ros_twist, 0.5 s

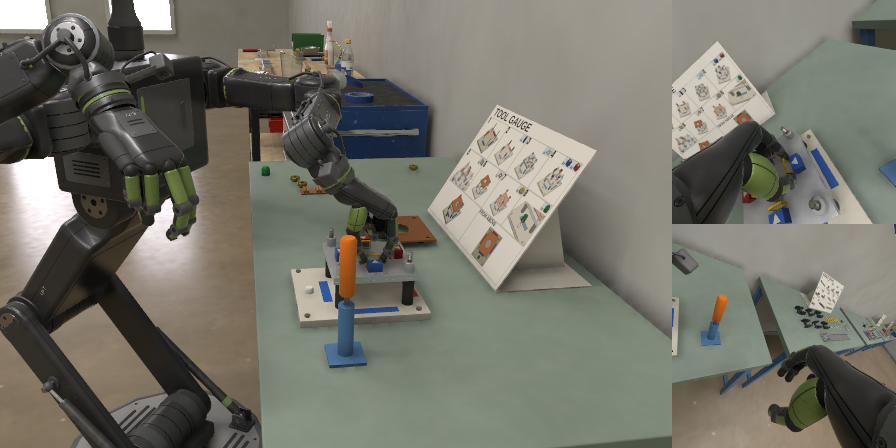R 388 -408 249, 0 0 -100, 96 -26 0, 41, tips 15 19 124, 24 75 125, 6 75 126, -10 40 66, -21 39 60. L 560 -88 97, 4 -3 -100, -87 -50 -2, 10, tips 15 -29 124, 15 -64 126, 7 -44 70, -10 -41 61, -21 -40 55. Base. Camera 822 -952 517, -33 87 -37, 93 36 2

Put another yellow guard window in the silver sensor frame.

right_twist: {linear: {x: 0.000, y: 0.001, z: 0.000}, angular: {x: 0.00, y: 0.00, z: 0.00}}
right_gripper: {position: 0.041}
right_thumb: {thumb_x: 0.000, thumb_y: 0.000, thumb_z: 0.000}
right_index: {index_x: 0.000, index_y: 0.000, index_z: 0.000}
right_middle: {middle_x: 0.000, middle_y: 0.000, middle_z: 0.000}
right_ring: {ring_x: 0.000, ring_y: 0.000, ring_z: 0.000}
right_little: {little_x: 0.000, little_y: 0.000, little_z: 0.000}
left_twist: {linear: {x: 0.002, y: 0.000, z: -0.002}, angular: {x: -0.16, y: -0.14, z: 0.02}}
left_gripper: {position: 0.000}
left_thumb: {thumb_x: 0.000, thumb_y: 0.000, thumb_z: 0.000}
left_index: {index_x: 0.000, index_y: 0.000, index_z: 0.000}
left_middle: {middle_x: 0.000, middle_y: 0.000, middle_z: 0.000}
left_ring: {ring_x: 0.000, ring_y: 0.000, ring_z: 0.000}
left_little: {little_x: 0.000, little_y: 0.000, little_z: 0.000}
cmd_vel: {linear: {x: 0.000, y: 0.000}, angular: {z: 0.000}}
